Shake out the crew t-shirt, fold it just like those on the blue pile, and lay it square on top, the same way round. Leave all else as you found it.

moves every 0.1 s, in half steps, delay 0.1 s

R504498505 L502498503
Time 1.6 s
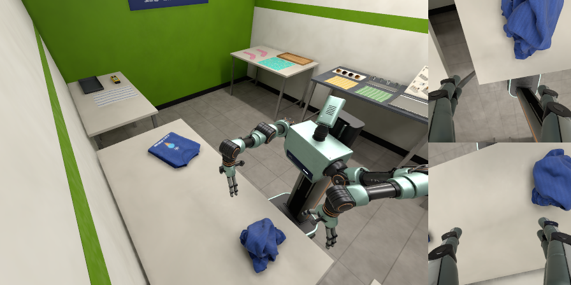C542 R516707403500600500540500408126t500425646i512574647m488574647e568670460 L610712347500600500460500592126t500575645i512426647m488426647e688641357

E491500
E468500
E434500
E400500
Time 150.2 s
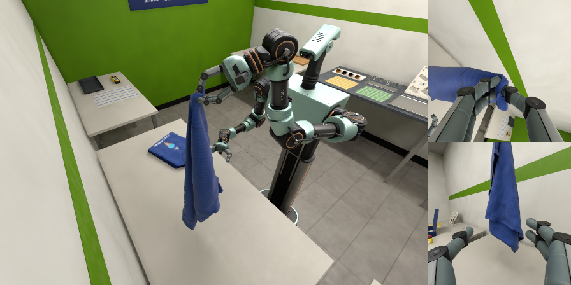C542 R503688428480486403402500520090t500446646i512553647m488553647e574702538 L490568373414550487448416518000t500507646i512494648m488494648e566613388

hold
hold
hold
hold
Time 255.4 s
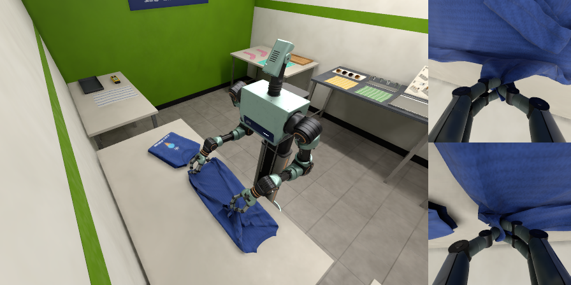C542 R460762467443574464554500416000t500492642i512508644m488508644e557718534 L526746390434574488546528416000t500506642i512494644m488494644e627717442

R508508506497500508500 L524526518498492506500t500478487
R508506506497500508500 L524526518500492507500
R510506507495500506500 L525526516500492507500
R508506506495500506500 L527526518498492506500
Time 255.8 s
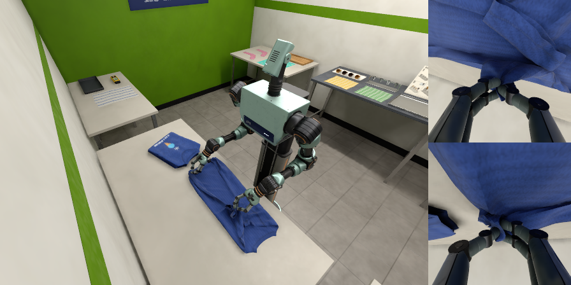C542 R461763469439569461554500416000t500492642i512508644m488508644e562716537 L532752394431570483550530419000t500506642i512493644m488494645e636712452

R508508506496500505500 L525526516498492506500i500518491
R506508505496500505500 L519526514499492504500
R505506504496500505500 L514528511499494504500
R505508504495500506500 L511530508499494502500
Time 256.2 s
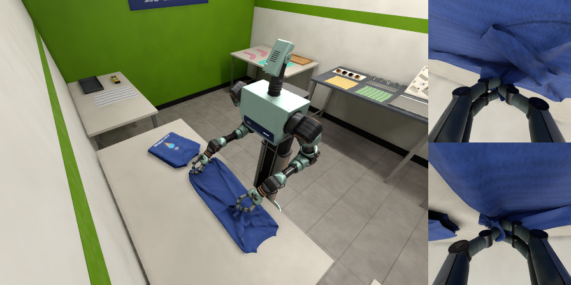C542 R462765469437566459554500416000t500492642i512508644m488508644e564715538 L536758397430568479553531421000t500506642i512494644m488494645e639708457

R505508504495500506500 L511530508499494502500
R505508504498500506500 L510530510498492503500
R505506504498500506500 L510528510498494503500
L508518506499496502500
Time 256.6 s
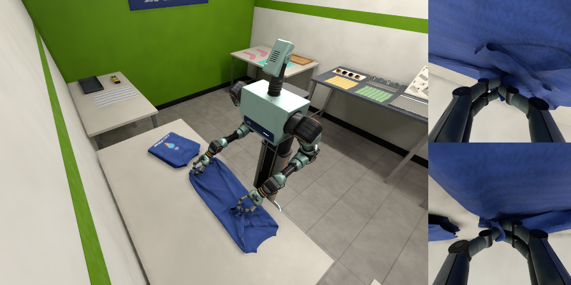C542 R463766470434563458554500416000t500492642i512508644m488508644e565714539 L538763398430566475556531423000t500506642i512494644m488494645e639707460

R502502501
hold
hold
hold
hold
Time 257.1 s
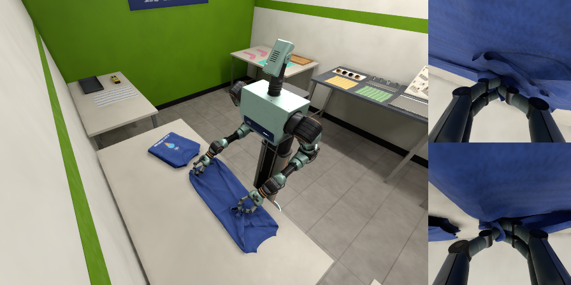C542 R463767470434562458554500416000t500492642i512508644m488508644e566714539 L539765399430566474557531424000t500506642i512494644m488494645e639706462

L498498499
R498500499 L497500498
hold
hold
hold
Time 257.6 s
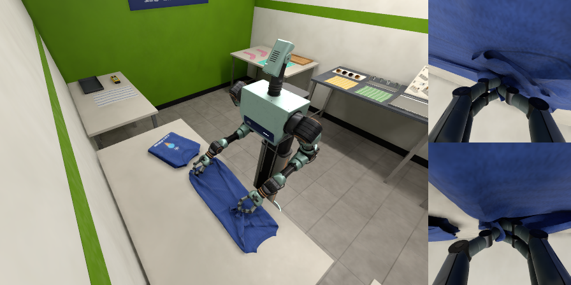C542 R463767470434562458554500416000t500492642i512508644m488508644e565714539 L538765398430566474557531424000t500506642i512494644m488494645e639706461

hold
R504494508500500497500 L502498501
R508488513501500496500 L503498502
R510486517502500497500 L505498504
R510488517502500497500 L506498502
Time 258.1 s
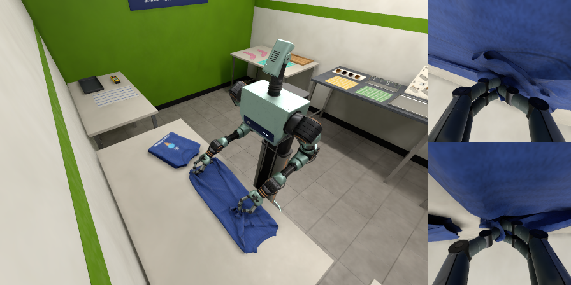C542 R464765472435563458554500416000t500492642i512508644m488508644e566713542 L539765399430566474557531424000t500506642i512494644m488494645e639706462

R508494516502500497500 L506498502m500519491
R509500514504500495500 L504498501
R508504516504500495500 L503498502
R508504516502500497500 L503498502m500519490
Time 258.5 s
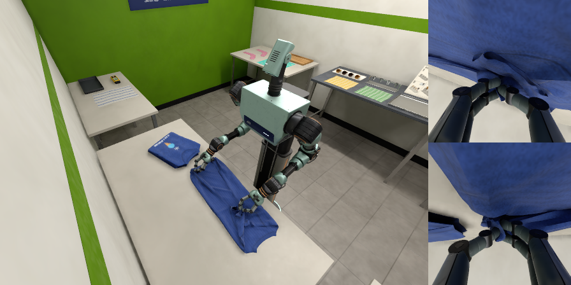C542 R466765475437566459554500416000t500492642i512508645m488508644e566713544 L539765399430566474557531424000t500506643i512494644m488494645e640705462

R506502509501500498500 L503498502
hold
hold
R500498500
hold
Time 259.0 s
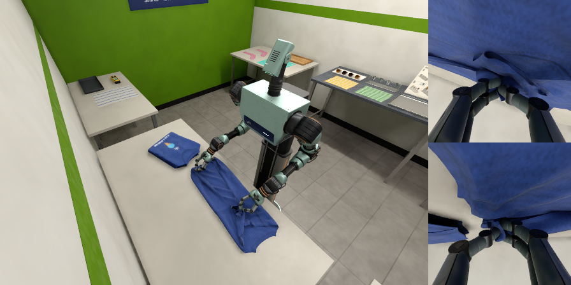C542 R467766476437567460554500416000t500492642i512508645m488508644e566712546 L540764399430566474557531424000t500506643i512494644m488494645e641705462

Rt500520489i500484492m500484492
R500500503t500516492i500487494m500487494 Lt500484491i500513494m500513493
Rt500515493i500488495m500488495 Lt500499499i500501499m500501499
R499500502t500510496i500492497m500492497 L500496500t500509503i500492502m500492502
Rt500498500i500502500m500501500 Lt500510503i500491502m500491502
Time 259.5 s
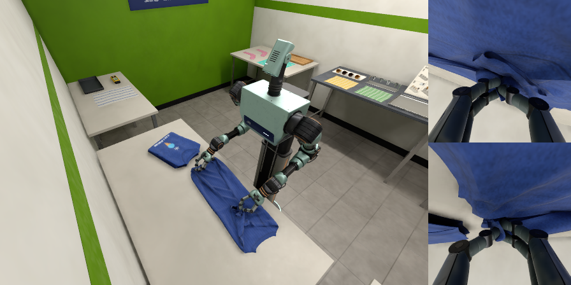C542 R467766477437567460554500416000t500492643i512508645m488508645e566712547 L540764399430566474557531424000t500506643i512493645m488494645e641705462

R498498503t500490502i500508501m500508501 L503496500t500514503i500488502m500488502
Rt500490503i500508502m500508502 Lt500507501i500494501m500494501
R499498504t500487503i500511502m500511502 Lt500506500i500494500m500494500
R499498504t500493501i500506501m500506501 L502498501
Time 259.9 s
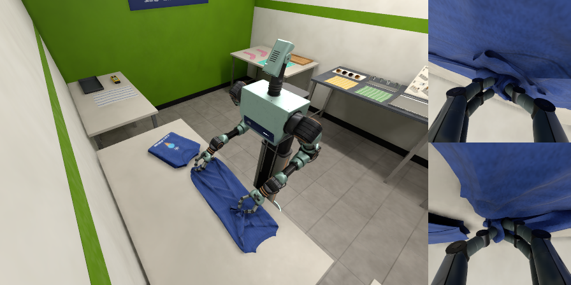C542 R467766477437567460554500416014t500484645i512515646m488515646e566712548 L540764399430566474557531424019t500519646i512482647m488483647e641705462

R499498504t500494500i500506500m500506500 Lt500504500i500495500m500495500
R498498503m500503500 L502496501m500496500
R498498503t500495500i500505500m500505500 Lt500505500i500495500m500495500
R498498503 L501498498
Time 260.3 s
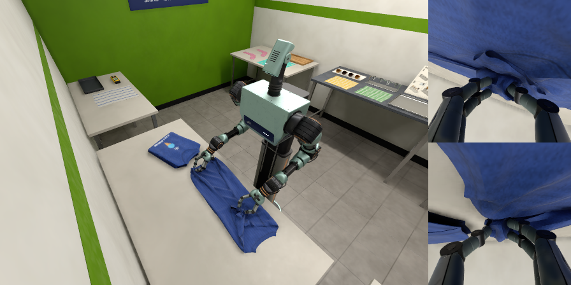C542 R466765478437567460554500416027t500477645i512522647m488521647e565712549 L540763399430566474557531424028t500523646i512478647m488478647e641704462

R499498504t500495500i500505500m500505500 L501498498t500505500i500495500m500495500
R499498504
R499496504t500495500i500505500m500505500 L503496500t500505500i500495500m500495500
Rm500504500
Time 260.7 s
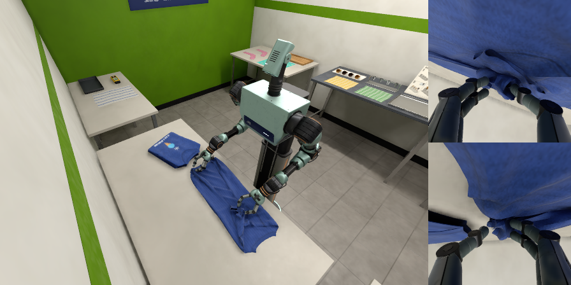C542 R466765479437567460554500416037t500472646i512527647m488526647e564711550 L541763399430566474557531424038t500528646i512473647m488473647e642704462

R499498502
hold
R500500500
R502498501 L502498501
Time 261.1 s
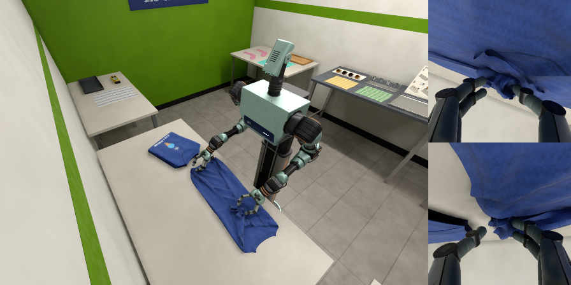C542 R466765479437567460554500416044t500469646i512530647m488530647e564711551 L541763399430566474557531424044t500531646i512470647m488470647e642704462

R505488506 L507488500
R508476509 L513478502
R512470511 L518472503
R512470511 L519472504
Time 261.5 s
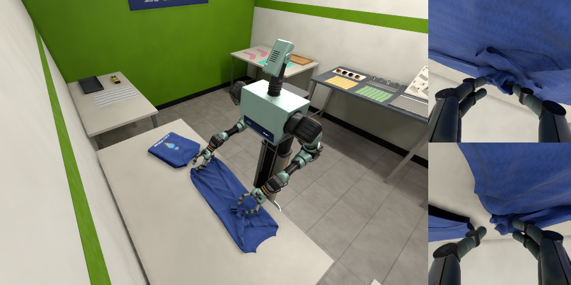C542 R467761481437567460554500416044t500469646i512530647m488530647e565710553 L543759400430566474557531424044t500531646i512470647m488470647e645702462

R510472513 L518472503
R509470512501500498500i500501500m500501500 L517470500500502500500t500501500
R500470513504500491500 L512466487502506494500
R495468514510500483500t500499500i500502500 L512464474504512488500i500499500m500499500
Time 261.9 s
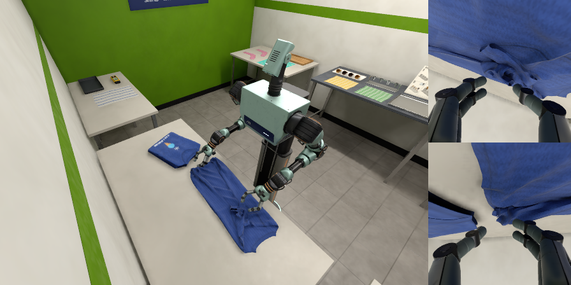C542 R469756483438568460554500416044t500469646i512530647m488530647e566708556 L546754400430566475556531423044t500531646i512470647m488470647e649700462

R492468514513500480500i500501500m500501500 L509462464506514485500
R493466512516500479500t500498500i500501500m500501500 L508462463508514483500t500501500i500498500m500498500
R492466514516500479500t500499500i500501500 L508460463508516483500
R492466514514500478500t500499500m500502500 L509460464508516483500t500502500
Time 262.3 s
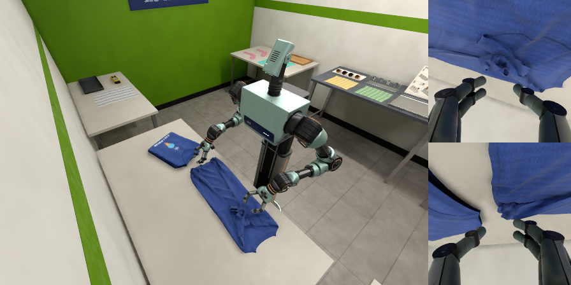C542 R468750486449579467554500416046t500468646i512531647m488531647e554709563 L548747393435575485552528419046t500532646i512469647m488469647e658701437

R491468516514500478500t500499500i500501500 L510462467505514484500t500501500
R491470516514500478500i500502500 L508464469505514484500t500501500i500499500m500499500
R494472515513500480500t500499500 L507466470505514486500t500501500
R495472514512500481500 L509468472505514486500
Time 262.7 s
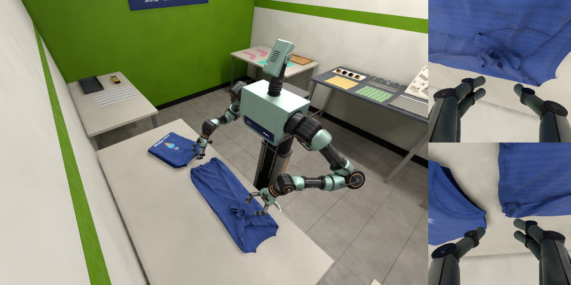C542 R467744490461589475554500416048t500467646i512532647m488532647e536708568 L550739387443582494546526415048t500533646i512468647m488468647e663692401

R494476511511500486500 L507474478504510488500
R497486508506500492500 L505482486
L502492497501502498500
hold
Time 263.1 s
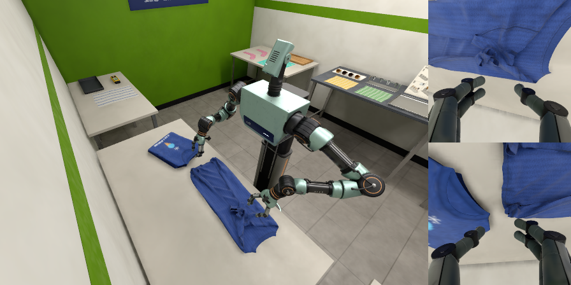C542 R466740491469593480554500416049t500466646i512533647m488533647e524707569 L551735383449586499543525413049t500534646i512468647m488468647e659672376

hold
hold
hold
B498494500
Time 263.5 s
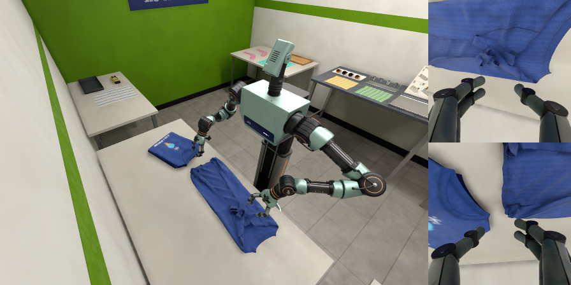C542 R466740492469593480554500416049t500466646i512533647m488533647e524706569 L551735383448586500543526413049t500534646i512468647m488468647e659671375

B494481500
B489465501
B486454501
B485449501
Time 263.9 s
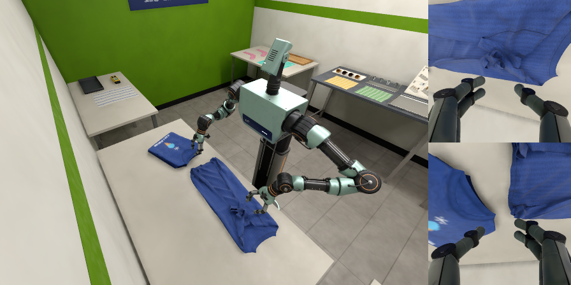C542 R463740499468593480554501416049t500466646i512533647m488533647e521706576 L549736390448585500543526413049t500534646i512468647m488468647e657671382

B487454501
B490466501
B495484501
hold
